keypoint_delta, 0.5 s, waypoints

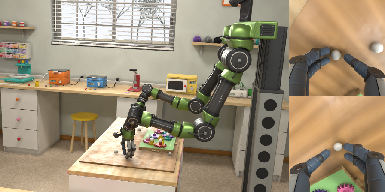R -7 622 2114, 0 100 0, 64 0 77, 28, tips 0 -23 146, 12 22 146, -12 22 147. L -62 644 1635, 0 100 0, -50 0 86, 28, tips 0 23 145, 12 -22 146, -12 -22 146. Base. Camera 1434, 1 20 98, 100 -4 0

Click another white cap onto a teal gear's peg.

R500500500503500503497500497t500500500i500501500m500500500 L500504501504500492496500506t500496500i500504500m500503500 B500500500
